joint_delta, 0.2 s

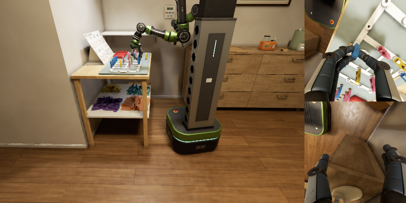R joints -23 55 21 -1 -116 4, 617 0 868, 2 -6 -100, 94 35 0, 126, tips 0 -75 146, 12 74 147, -12 74 147. L joints 78 -17 122 -17 -77 -152, 120 522 853, 1 -13 -99, -28 95 -12, 2, tips 0 12 145, 12 -10 147, -12 -3 145. Torso joints 657. Base. Camera -1268 636 1188, 87 -15 -48, -17 -99 0

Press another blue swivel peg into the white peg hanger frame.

L496492488491521515498t500492497i500513494m500502499 B500500500
